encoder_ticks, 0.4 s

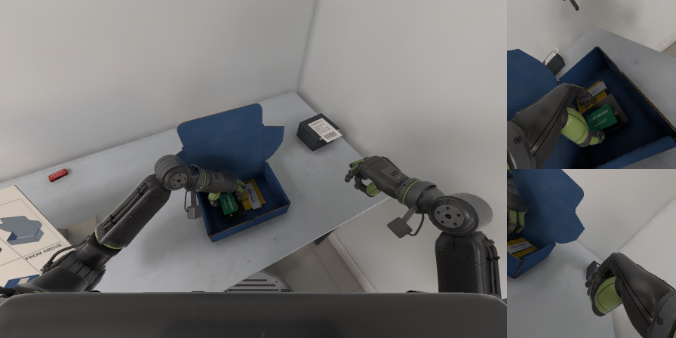R joints -18 26 24 137 59 -65 -20, 375 -263 962, 38 19 -91, 81 42 42, 0, tips 21 44 81, 17 48 124, 6 43 74, -10 40 66, -22 39 60. L joints 17 31 -34 119 51 -76 -20, 369 81 854, 1 0 -100, -39 92 0, 58, tips 15 -10 124, 24 -83 125, 6 -83 125, -10 -40 65, -22 -40 58. Torso joints 459. Base. Head 0 55. Camera 93 -1 1417, 57 0 -82, 0 -100 0
1847,2348,2326,3610,2723,1305,1819,0,21,44,81,17,48,124,6,43,74,-10,40,66,-22,39,60,2241,2405,1662,3399,2626,1181,1817,58,15,-10,124,24,-83,125,6,-83,125,-10,-40,65,-22,-40,58,459,0,0,2048,2048,2675

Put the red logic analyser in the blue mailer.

1847,2348,2326,3610,2723,1305,1819,0,21,44,81,17,48,124,6,43,75,-10,40,66,-22,38,60,2272,2439,1699,3507,2679,1096,1895,58,15,-9,124,24,-83,125,7,-83,125,-10,-40,66,-21,-39,59,459,0,0,2048,2049,2675
